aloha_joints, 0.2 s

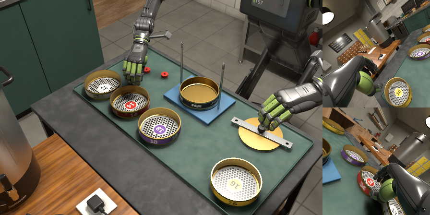R joints 72 48 -83 82 78 -21 2, 648 -186 77, 34 22 -91, 76 51 40, 33, tips 15 23 124, 21 71 126, 4 71 126, -12 71 122, -28 74 109. L joints 71 55 -42 69 93 -60 -27, 641 364 257, 34 -21 -92, -79 47 -40, 34, tips 15 -22 124, 21 -71 125, 5 -71 125, -13 -71 121, -27 -74 109. Torso joints 409. Camera 1241 614 899, -47 -54 -70, -73 68 -3
[1.236, 0.953, -0.725, 1.210, 1.622, -1.053, -0.476, 0.35, 0.015, -0.022, 0.124, 0.021, -0.071, 0.125, 0.005, -0.071, 0.125, -0.013, -0.071, 0.121, -0.027, -0.074, 0.109, 1.256, 0.833, -1.449, 1.426, 1.353, -0.366, 0.026, 0.34, 0.015, 0.023, 0.124, 0.021, 0.071, 0.126, 0.004, 0.071, 0.126, -0.012, 0.071, 0.122, -0.028, 0.074, 0.109, 0.409]

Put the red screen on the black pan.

[1.108, 0.955, -0.700, 1.200, 1.650, -0.964, -0.562, 0.36, 0.015, -0.022, 0.124, 0.021, -0.071, 0.125, 0.005, -0.071, 0.125, -0.013, -0.071, 0.121, -0.027, -0.073, 0.109, 1.256, 0.833, -1.449, 1.427, 1.353, -0.366, 0.026, 0.35, 0.015, 0.023, 0.124, 0.021, 0.071, 0.126, 0.004, 0.071, 0.126, -0.012, 0.072, 0.122, -0.027, 0.073, 0.109, 0.409]
